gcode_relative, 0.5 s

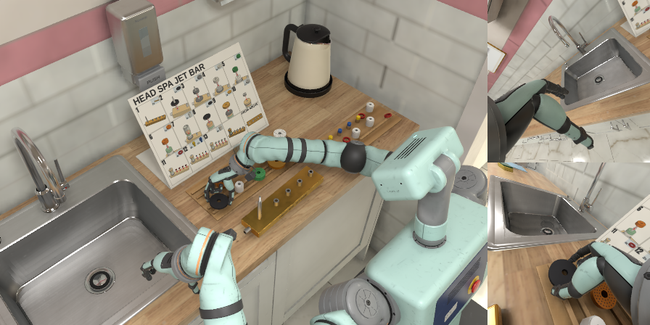R 602 162 29, -23 30 -93, 80 60 -1, 33, tips 13 9 104, 13 70 105, 5 37 54. L 356 479 272, 0 1 -100, -91 -42 -1, 81, tips 13 10 103, 18 -89 104, 3 -90 105. Base. Camera -89 690 1118, 50 -46 -73, -68 -73 -1

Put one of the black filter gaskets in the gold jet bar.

T1 G91 G1 X-44.3 Y-32.1 Z69.2 A0.1 B-0.1 C7.4 S17.4
T1 M100 (thumb) 0.0 1.0 0.0
T1 M100 (index) 0.0 -1.0 0.0
T2 G91 G1 X-0.1 Y-0.4 Z0.2
